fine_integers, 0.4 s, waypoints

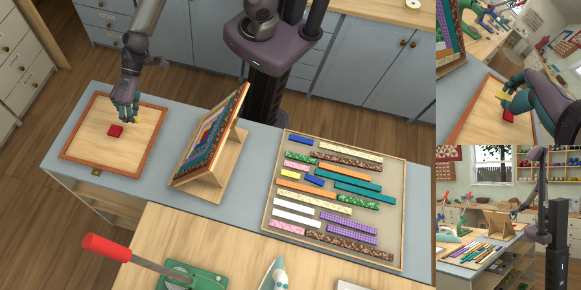R 606 -61 1003, 23 14 -96, 86 43 27, 17, tips 16 30 124, 24 61 126, 6 61 125, -10 43 56, -22 41 51. Base. Camera 819 525 1894, -33 -31 -89, -70 72 1
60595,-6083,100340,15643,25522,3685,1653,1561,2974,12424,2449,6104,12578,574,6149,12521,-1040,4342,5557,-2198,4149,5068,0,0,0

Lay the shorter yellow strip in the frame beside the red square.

62948,-14124,93791,15745,25210,3897,157,1689,4132,12121,2286,5543,12415,624,5701,12363,-1062,4374,5533,-2128,4069,5133,-5,26,0
